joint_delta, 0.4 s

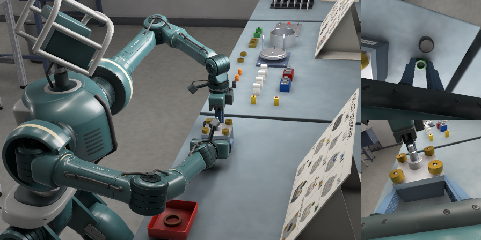R joints 84 11 -102 93 -37 10 -63, 398 218 27, -4 95 -30, 100 5 0, 84. L joints -36 109 33 117 102 -79 39, 379 357 16, 0 0 -100, -5 100 0, 23. Torso joints 280. Base. Camera 798 -1342 943, -28 84 -46, 96 28 -7

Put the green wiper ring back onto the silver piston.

R496502503502498499497490 L509503503500508491501477 B500500500
